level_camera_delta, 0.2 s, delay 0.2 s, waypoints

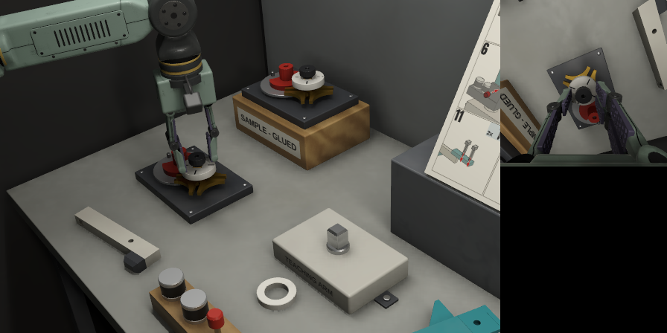R -148 584 955, 0 100 0, -97 0 -25, 41. Base. Camera 664, -6 54 84, 99 10 0

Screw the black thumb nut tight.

R500499500501438501500 B500500500
